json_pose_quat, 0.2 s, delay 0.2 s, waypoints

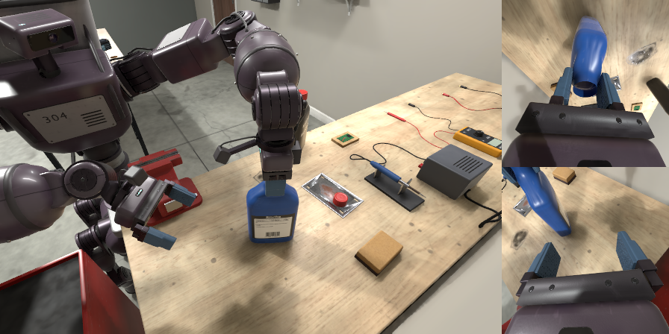R 704 151 172, 57 65 -50, 75 -66 0, 94. L 744 352 201, 0 0 -100, -88 47 0, 41. Camera 1033 134 563, -65 37 -66, 52 86 -3
{"right": {"position": [0.704, 0.151, 0.172], "rotation": [0.206, -0.789, -0.356, -0.456], "gripper": 0.094}, "left": {"position": [0.744, 0.352, 0.201], "rotation": [0.002, -0.514, 0.858, -0.001], "gripper": 0.041}}

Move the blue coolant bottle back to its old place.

{"right": {"position": [0.704, 0.150, 0.171], "rotation": [0.205, -0.790, -0.356, -0.455]}, "left": {"position": [0.744, 0.352, 0.207], "rotation": [0.002, -0.514, 0.858, 0.000], "gripper": 0.031}}
